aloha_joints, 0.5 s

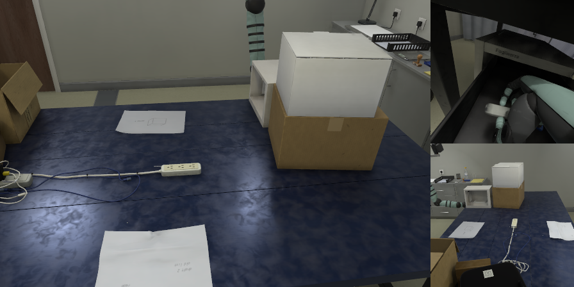R joints 19 12 74 -7 -47 31, 552 -129 -2, 17 29 -94, 80 -59 -3, 12, tips 15 26 108, 22 61 110, 5 44 65, -12 42 58, -27 39 53. Torso joints 79. Base. Camera 1556 -1501 1019, -66 52 -55, 61 79 2
[0.331, 0.214, 1.294, -0.124, -0.820, 0.546, 0.13, 0.015, 0.026, 0.108, 0.022, 0.061, 0.110, 0.005, 0.044, 0.065, -0.012, 0.042, 0.058, -0.027, 0.039, 0.053, 0.079, 0.000, 0.000, 0.000]

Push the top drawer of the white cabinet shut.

[0.331, 0.214, 1.294, -0.124, -0.820, 0.546, 0.20, 0.015, 0.022, 0.108, 0.023, 0.069, 0.109, 0.005, 0.043, 0.073, -0.011, 0.040, 0.065, -0.027, 0.038, 0.059, 0.079, 0.000, 0.000, 0.000]
